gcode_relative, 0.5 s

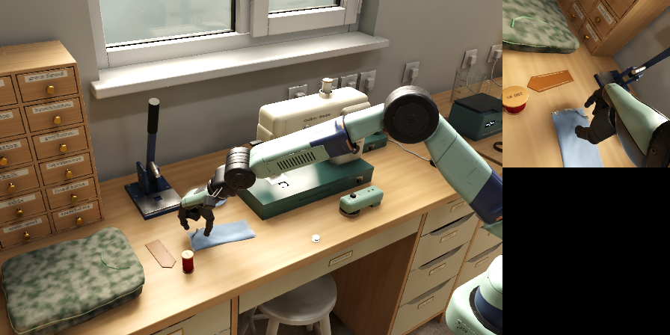R 521 -560 24, 0 0 -100, 58 -81 0, 27, tips 15 18 124, 15 76 126, 6 44 74, -10 41 66, -21 39 60. Camera 887 263 771, -46 -72 -53, -85 52 3

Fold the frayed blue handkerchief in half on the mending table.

G91 G1 X21.6 Y-29.5 Z-4.0 A0.0 B0.0 C0.3 S29.4
